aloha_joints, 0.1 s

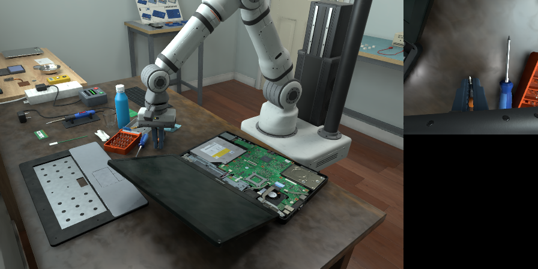R joints 7 25 108 0 46 -60, 557 -59 19, 1 0 -100, 80 -60 0, 6. Torso joints 305. Base. Camera 945 730 546, -51 -71 -49, -82 57 2
[0.119, 0.441, 1.891, 0.002, 0.803, -1.044, 0.06, 0.305, 0.000, 0.000, 0.000]

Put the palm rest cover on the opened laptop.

[0.080, 0.428, 1.914, 0.000, 0.794, -0.958, 0.00, 0.305, 0.000, 0.000, 0.000]
